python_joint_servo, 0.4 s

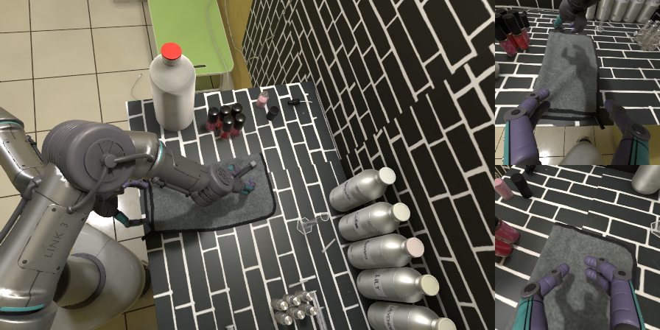R joints 105 -16 -38 93 137 -25 -8, 443 -308 861, 56 -26 -78, -37 -93 4, 16, tips 0 -15 95, 8 13 96, -8 13 96. L joints 61 -1 86 108 16 70 -24, 269 -164 898, 52 -59 -62, -75 -66 0, 60, tips 0 36 96, 8 -35 97, -8 -35 97. Torso joints 330. Camera 192 -315 1545, 38 3 -92, 51 -84 19
right.servo_j([1.829, -0.275, -0.670, 1.623, 2.384, -0.437, -0.132])
right.gripper.move(0.016)
right.move_thumb(0.000, -0.015, 0.095)
right.move_index(0.008, 0.013, 0.096)
right.move_middle(-0.008, 0.013, 0.096)
left.servo_j([1.071, -0.018, 1.500, 1.885, 0.273, 1.230, -0.423])
left.gripper.move(0.060)
left.move_thumb(0.000, 0.036, 0.096)
left.move_index(0.008, -0.035, 0.097)
left.move_middle(-0.008, -0.035, 0.097)
torso.move(0.330)

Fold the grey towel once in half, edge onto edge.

right.servo_j([1.721, -0.303, -0.663, 1.474, 2.488, -0.380, -0.137])
right.gripper.move(0.020)
right.move_thumb(0.000, -0.016, 0.096)
right.move_index(0.008, 0.016, 0.097)
right.move_middle(-0.008, 0.016, 0.097)
left.servo_j([1.070, -0.018, 1.499, 1.884, 0.272, 1.229, -0.423])
left.move_index(0.008, -0.035, 0.096)
